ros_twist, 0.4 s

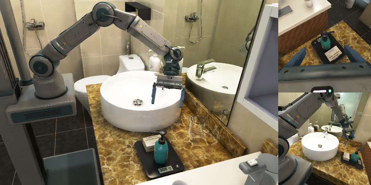R 555 -352 245, -35 -61 -71, -86 50 -1, 110. Camera 210 -1033 730, 26 82 -50, 95 -30 1

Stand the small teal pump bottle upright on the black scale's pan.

finished: true
